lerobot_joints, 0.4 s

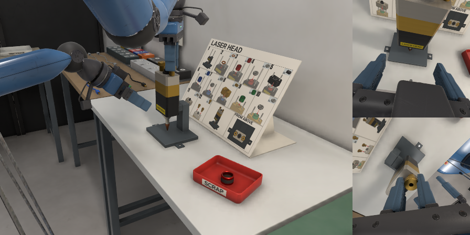R joints -39 44 65 0 -108 -91, 543 154 241, 0 0 -100, -77 -63 0, 25. L joints 4 -24 121 14 -48 -19, 454 200 144, 76 -13 -64, -17 -98 0, 94. Torso joints 819. Base. Camera 15 -511 453, 58 71 -40, 77 -63 0
{"right_j1.pos": -38.6, "right_j2.pos": 44.0, "right_j3.pos": 64.7, "right_j4.pos": 0.0, "right_j5.pos": -108.5, "right_j6.pos": -90.6, "right_grip.pos": 27, "left_j1.pos": 3.9, "left_j2.pos": -24.0, "left_j3.pos": 120.7, "left_j4.pos": 14.3, "left_j5.pos": -48.2, "left_j6.pos": -18.6, "left_grip.pos": 100, "t1.pos": 819.0, "forward.pos": 0.0, "left.pos": 0.0, "turn_left.pos": 0.0}

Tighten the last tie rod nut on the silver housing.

{"right_j1.pos": -38.6, "right_j2.pos": 43.9, "right_j3.pos": 64.9, "right_j4.pos": -0.2, "right_j5.pos": -108.7, "right_j6.pos": -35.6, "right_grip.pos": 17, "left_j1.pos": 3.8, "left_j2.pos": -24.0, "left_j3.pos": 120.7, "left_j4.pos": 14.2, "left_j5.pos": -48.2, "left_j6.pos": -18.5, "left_grip.pos": 100, "t1.pos": 819.0, "forward.pos": 0.1, "left.pos": 0.1, "turn_left.pos": 0.0}
